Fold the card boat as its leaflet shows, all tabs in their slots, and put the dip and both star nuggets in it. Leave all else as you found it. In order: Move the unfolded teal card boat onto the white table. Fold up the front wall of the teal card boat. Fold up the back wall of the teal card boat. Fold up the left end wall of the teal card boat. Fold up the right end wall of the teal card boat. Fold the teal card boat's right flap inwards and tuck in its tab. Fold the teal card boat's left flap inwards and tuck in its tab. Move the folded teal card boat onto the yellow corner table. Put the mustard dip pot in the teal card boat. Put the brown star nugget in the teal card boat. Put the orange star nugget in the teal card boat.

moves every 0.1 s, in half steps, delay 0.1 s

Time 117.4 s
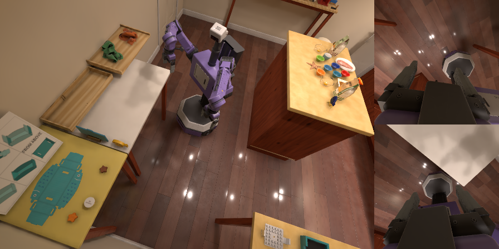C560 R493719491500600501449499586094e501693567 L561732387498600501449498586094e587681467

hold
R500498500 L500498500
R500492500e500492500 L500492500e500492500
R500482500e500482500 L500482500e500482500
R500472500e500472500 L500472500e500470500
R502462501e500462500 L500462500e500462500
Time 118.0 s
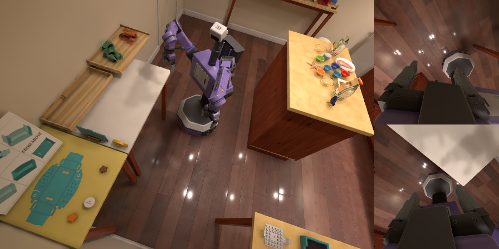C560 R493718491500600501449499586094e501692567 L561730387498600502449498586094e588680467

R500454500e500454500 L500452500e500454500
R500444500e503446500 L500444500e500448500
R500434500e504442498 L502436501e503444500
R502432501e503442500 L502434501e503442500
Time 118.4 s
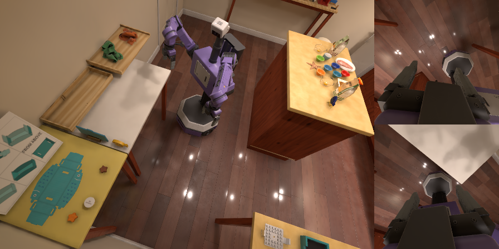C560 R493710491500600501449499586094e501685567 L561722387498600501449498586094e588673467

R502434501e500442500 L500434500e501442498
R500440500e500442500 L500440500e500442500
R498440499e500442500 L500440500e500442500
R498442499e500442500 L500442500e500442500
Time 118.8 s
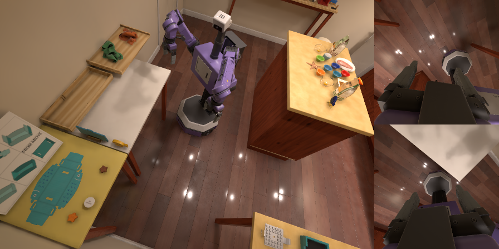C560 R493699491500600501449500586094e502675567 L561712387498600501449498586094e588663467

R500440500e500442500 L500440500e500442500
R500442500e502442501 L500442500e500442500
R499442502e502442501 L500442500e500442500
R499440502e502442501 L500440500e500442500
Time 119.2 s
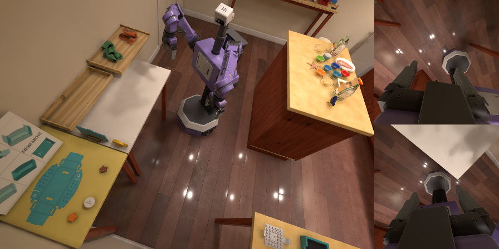C560 R493689491500600501449500586094e502665567 L561702387498600501449498586094e588653467

R500440500e500442500 L500440500e500442500
R500438500e500442500 L500440500e500442500
R500440500e500442500 L500440500e500442500
R500440500e502442501 L500440500e502442501
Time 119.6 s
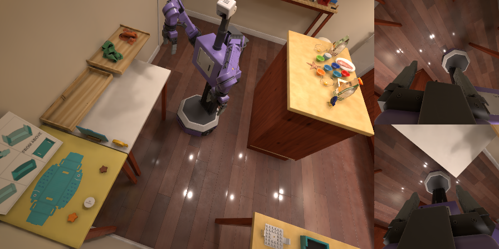C560 R493679491500600501450500586094e502655567 L561692387498600501449498586094e588643467

R500440500e502442501 L500440500e502442501
R500440500e502442501 L502440501e502442501
R500442500e500442500 L502442501e500442500
R500440500e500442500 L500440500e500442500
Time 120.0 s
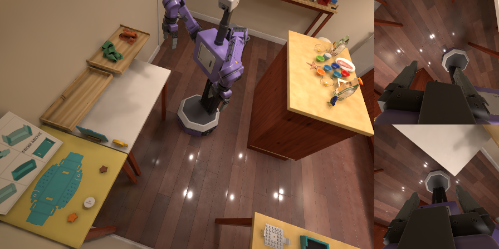C560 R493669491500600501450500586094e502645567 L561682387498600501449498586094e588633467

R500440500e500442500 L500440500e500442500
R500440500e502442501 L500440500e500442500
R500442500e502442501 L500442500e500442500
R500442500e502442501 L500442500e500442500
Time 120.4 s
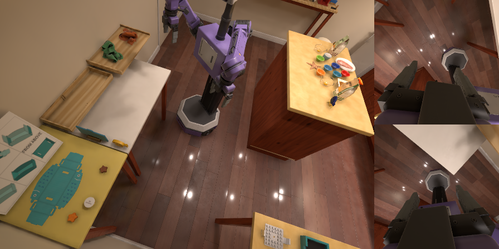C560 R493659491500600501449500586094e502635567 L561672387498600502449498586094e588624467

R500442500e500442500 L500442500e500442500
R500442500e500442500 L500442500e500442500
R500446500e500442500 L500446500e500442500
R500452500e497446503 L500452500e499444502
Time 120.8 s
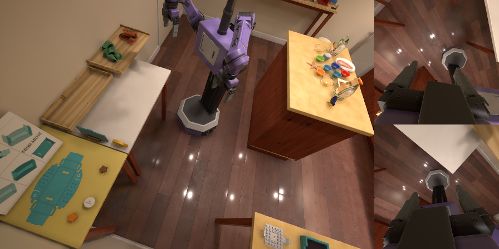C560 R493650491500600501449499586094e502625567 L561662387498600501449498586094e588614467

R500460500e496454505 L500462500e499452502
R500470500e496466502 L500472500e499464502
R500482500 L499482502
hold
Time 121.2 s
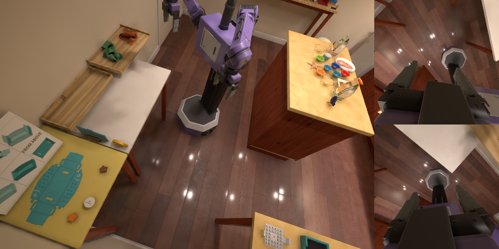C560 R493643491500600501449499586094e501617567 L561656387498600501449498586094e587605467

hold
hold
hold
B500500501
B502500507
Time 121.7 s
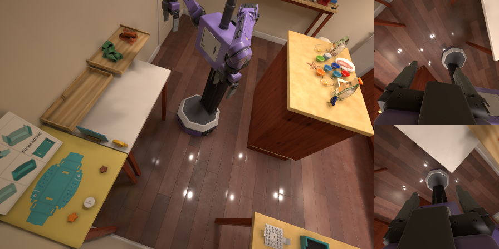C560 R493643491500600501449499586094e501616567 L561656387498600501449498586094e587604467

B505500518
R500500500 B509500532
L501502496 B513501545
R500500494 L502502494 B516501556
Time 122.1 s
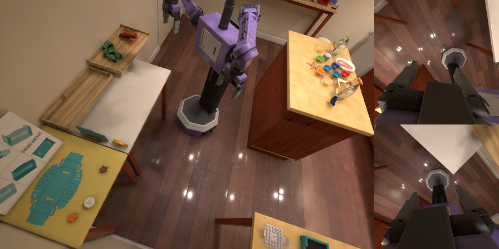C560 R494643483500600501444500583094e498616562 L568655385498600501444498583094e589604466

R501500493 L504502495 B518501564
B520501570
B522501575
B522502577
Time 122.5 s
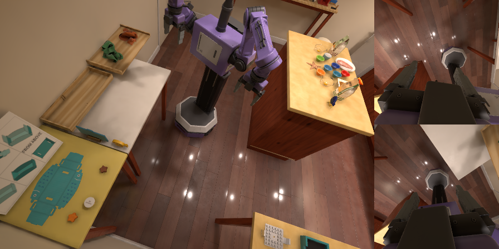C560 R498643460500600501429499570094e488616539 L592656378498600501429498570094e595604462

B522502576
L503500500 B521501572
B519501565
L500498503 B516501559
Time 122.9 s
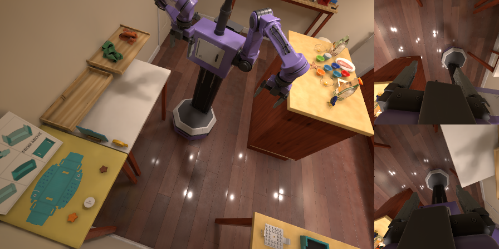C560 R509643435500600501415499553094e481616510 L618656376498600501415498552094e603604459

B514501550
B511501538
B507501525
R497500503 L496498502 B503500511
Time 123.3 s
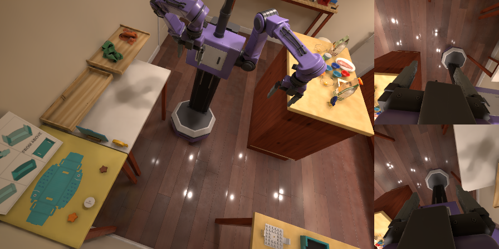C560 R519643422500600501409499540094e480616490 L635656378498600500408498540094e609604459

R495498506 L495498503 B504500502
B510500499
B518500499
B526500498
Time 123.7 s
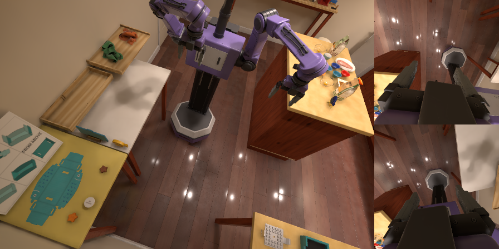C560 R518642420500600500408500539094e480616486 L635655377498600500408498539094e609604457

B534500498
B542500498
L498500496 B548500498
R498502499 B554500498
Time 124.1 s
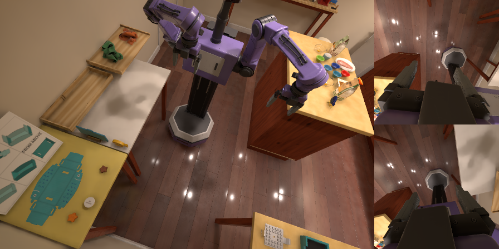C560 R512643405500600501408499540094e474616474 L628656361498600500408498539094e603604444

B559500498
B564500498
B567500498
B570500498
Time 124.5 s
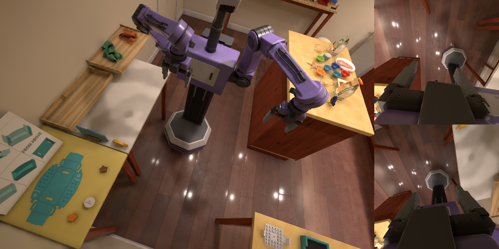C560 R501643381500600501408499540094e464616451 L617655337498600500408498540094e593604421

B571500497
B572500497
B571500498
B570500498
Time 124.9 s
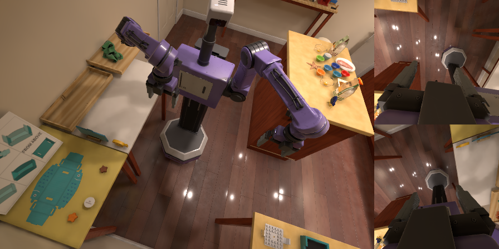C560 R488643353500600501409499541094e452616424 L604656308498600500409498540094e581604393

B567500498
B564500498
B559500498
B554500498
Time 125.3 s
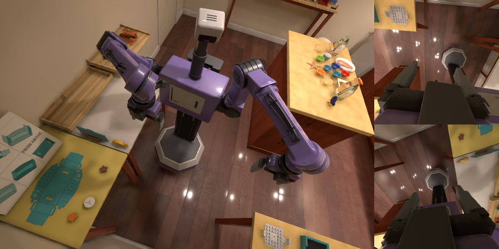C560 R477643327500600501409499541094e440616397 L592656282498600500409498541094e569604366

B548500499
B542500499
B535500499
B527500499
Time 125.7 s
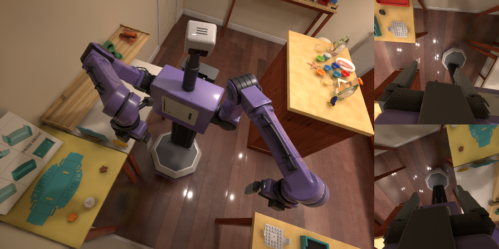C560 R468643309500600501409499542094e432616378 L583656263498600501409498541094e560604346

B519500500
B510500500
B503500499
B500500495
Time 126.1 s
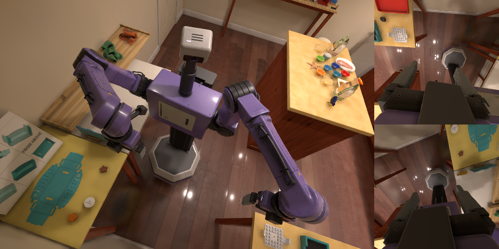C560 R465643302500600501409499542094e428616371 L580656256498600501409498542094e556604338

B500500489
B500500482
B501500475
R496500499 L496500499 B501500468
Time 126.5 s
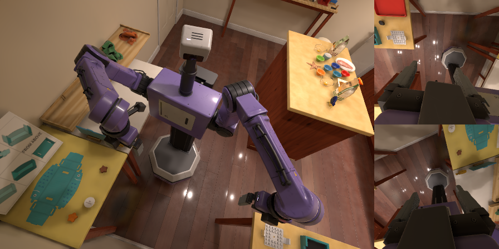C560 R462643306500600501411499545094e427616374 L575656255498600500411498545094e555604337

B501500461
L497498503 B501500455
B501500449
R499500502 B502500444
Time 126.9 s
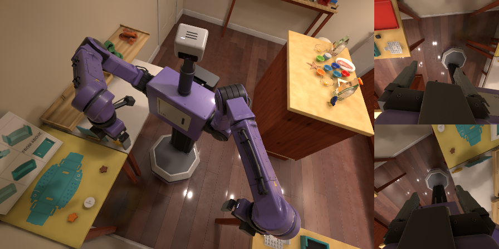C560 R451643313500600501417499556094e426616384 L557656249498600501417498556094e548604333

B502500439
L497500497 B502500434
R499500502 B502500429
B502500426
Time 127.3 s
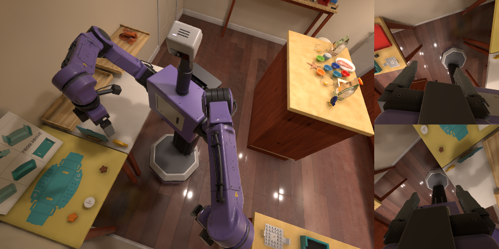C560 R437643327500600501429499570094e425616401 L529656244498600501429498570094e536604329

B502500423
B502500420
B503500418
L499500502 B503500416
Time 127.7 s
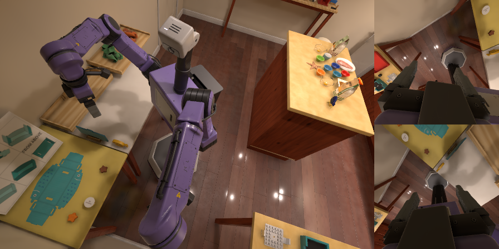C560 R424643348500600501447499585094e429616422 L494656246498600502447498585094e521605327

B503500414
B502500414
B502500414
B503500414
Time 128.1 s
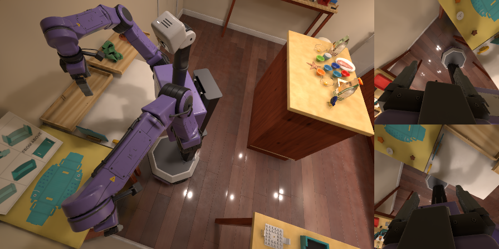C560 R415643374500600501470499596094e439616444 L457656257499600502470498595094e504605328

B503500415
B503500417
B502500419
B502500422
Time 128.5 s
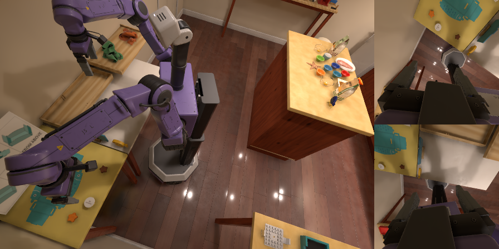C560 R413643400501600501495499600094e454616462 L425656277499600502495498600094e488605334

B502500425
B503500429
L501500498 B502500433
B502500437
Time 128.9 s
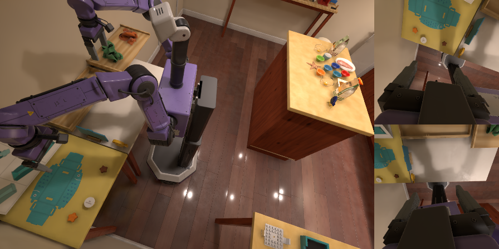C560 R417643423501600500517500598094e471616475 L401655300500600502517498599094e475605343

B502500442
B502500448
B501500454
L503500497 B501500460
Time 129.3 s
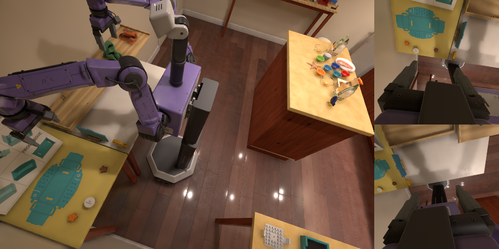C560 R423643440501600500534500594094e486616482 L387656321500600502533498594094e467605351

B501500466
R500500497 B501500473
B501500480
B501500486
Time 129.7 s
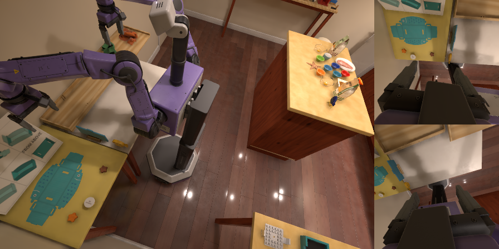C560 R428643449501600500542500591094e495616485 L381656334500600502542498591094e463604357

L500500497 B500500493
hold
hold
R500498497
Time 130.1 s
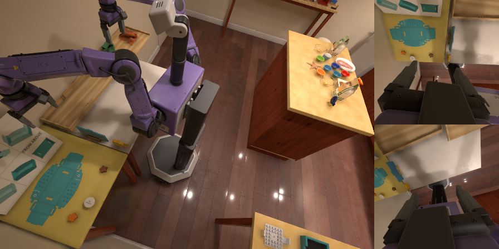C560 R429643450501600500544499590094e498616486 L380656336500600502544498590094e462604358

hold
hold
hold
hold
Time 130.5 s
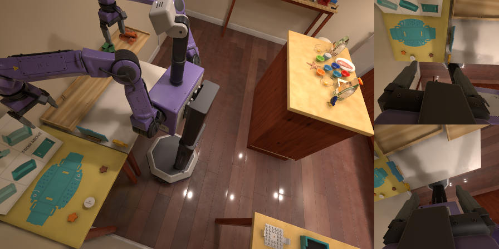C560 R429643450501600500544499590094e498616485 L380656336500600502544498590094e462604358

hold
R497502503502500501500
R492508509506502505500
R484516518513506509500
R473524527521510516500
R464528535528512522500e499506510
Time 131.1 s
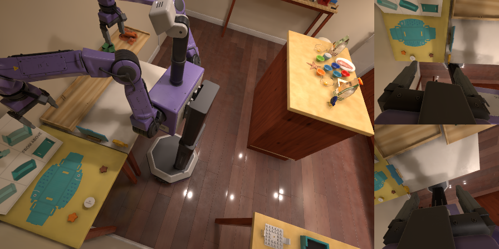C560 R427644452498600505546497589094e498616486 L380656336500600502544498590094e462604358

R455532543533512532500e500510516
R445530548538512541500e500512518
R434526548540512551500e501512523
R423518542542508561500e501512523
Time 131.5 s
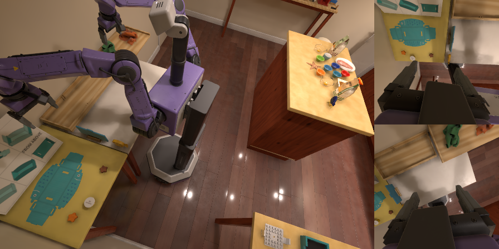C560 R420650459481595525553489584094e498618488 L380656336500600502544498590094e462605358

R417506528539500571500e502514525
R411492507535490581500
R409476479528478589500
R413460445519464594500e505518528
